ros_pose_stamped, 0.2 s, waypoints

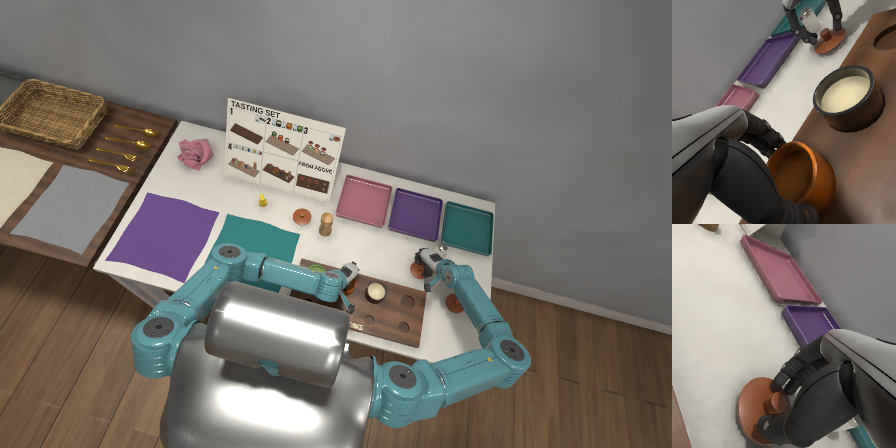R 507 -383 855, 0 0 -100, 90 43 0, 35, tips 15 22 124, 21 72 125, 4 73 125. L 392 -127 870, 0 0 -100, -91 42 0, 61, tips 15 -8 124, 21 -85 126, 4 -84 126. Base. Camera -17 -52 2051, 46 0 -89, 18 -98 10
right_pose: {position: {x: 0.5068, y: -0.3827, z: 0.8547}, orientation: {x: 0.535, y: 0.845, z: 0.002, w: 0.001}}
right_gripper: {position: 0.0353}
right_thumb: {thumb_x: 0.0149, thumb_y: 0.0220, thumb_z: 0.1245}
right_index: {index_x: 0.0211, index_y: 0.0719, index_z: 0.1253}
right_middle: {middle_x: 0.0042, middle_y: 0.0725, middle_z: 0.1251}
left_pose: {position: {x: 0.3923, y: -0.1273, z: 0.8697}, orientation: {x: -0.539, y: 0.842, z: 0.000, w: 0.002}}
left_gripper: {position: 0.0610}
left_thumb: {thumb_x: 0.0153, thumb_y: -0.0084, thumb_z: 0.1243}
left_index: {index_x: 0.0211, index_y: -0.0851, index_z: 0.1255}
left_middle: {middle_x: 0.0041, middle_y: -0.0836, middle_z: 0.1257}
base: {forward: 0.0000, left: 0.0000, turn_left: 0.000}

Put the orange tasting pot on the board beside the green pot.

right_pose: {position: {x: 0.5070, y: -0.3830, z: 0.8547}, orientation: {x: 0.535, y: 0.845, z: 0.002, w: 0.001}}
right_gripper: {position: 0.0218}
right_thumb: {thumb_x: 0.0152, thumb_y: 0.0290, thumb_z: 0.1243}
right_index: {index_x: 0.0211, index_y: 0.0646, index_z: 0.1252}
right_middle: {middle_x: 0.0042, middle_y: 0.0657, middle_z: 0.1251}
left_pose: {position: {x: 0.3920, y: -0.1270, z: 0.8686}, orientation: {x: -0.539, y: 0.842, z: 0.003, w: 0.000}}
left_gripper: {position: 0.0671}
left_thumb: {thumb_x: 0.0151, thumb_y: -0.0051, thumb_z: 0.1242}
left_index: {index_x: 0.0213, index_y: -0.0890, index_z: 0.1255}
left_middle: {middle_x: 0.0041, middle_y: -0.0873, middle_z: 0.1257}
base: {forward: 0.0000, left: -0.0004, turn_left: 0.000}
